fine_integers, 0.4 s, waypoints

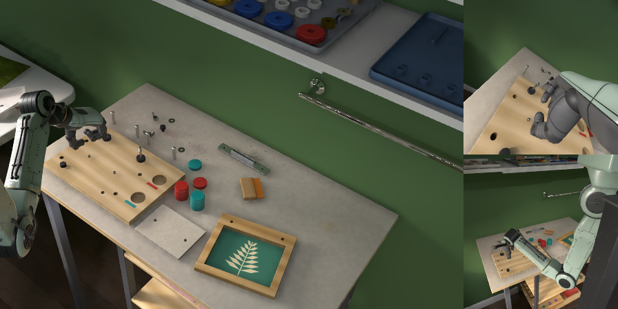R 456 316 79, 5 0 -100, 99 12 5, 14, tips 22 33 129, 23 80 131, 8 53 89, -13 49 80. Base. Camera 19 -813 1148, 48 54 -69, 77 -63 5
45647,31625,7873,20670,23244,522,1392,2234,3320,12868,2300,7978,13064,826,5266,8917,-1329,4857,7964,0,0,0

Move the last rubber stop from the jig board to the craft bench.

37416,32093,5774,19295,24497,449,1453,2236,3314,12869,2295,7976,13058,826,5270,8932,-1329,4856,7974,8,-1,-4
